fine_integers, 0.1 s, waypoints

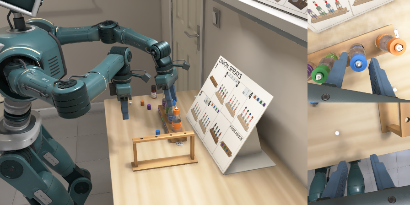R 365 -229 1014, 0 0 -100, -1 -100 0, 39. L 562 -105 979, 17 -11 -98, -54 -84 0, 36. Base. Camera 301 -1313 1575, 14 89 -44, 98 -17 -4
36498,-22857,101443,31372,-81,-4,3874,56181,-10520,97888,29422,-8692,3042,3589,0,0,0

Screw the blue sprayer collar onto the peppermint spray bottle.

36557,-22796,101439,31372,-80,-4,3874,56182,-10516,97885,29423,-8690,3033,3937,-1,17,-3
